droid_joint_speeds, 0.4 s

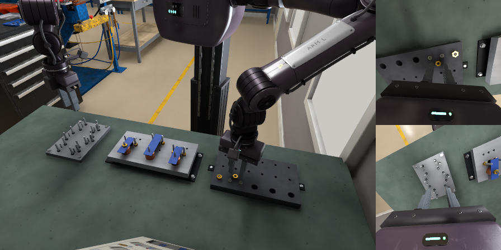R joints 110 50 -125 108 -68 6 -31, 453 -251 161, 0 0 -100, 7 100 0, 38. L joints 90 67 -123 115 -59 -13 131, 360 301 49, 0 0 -100, -5 -100 0, 22. Torso joints 838. Base. Camera 824 395 571, -69 -38 -61, -49 87 0

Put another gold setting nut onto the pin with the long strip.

[0.00, 0.00, 0.00, 0.00, 0.00, 0.00, 0.00, 0.66, -0.02, -0.02, 0.00, -0.02, 0.02, 0.00, -0.02, 0.80, 0.000, 0.000, 0.000, 0.000]
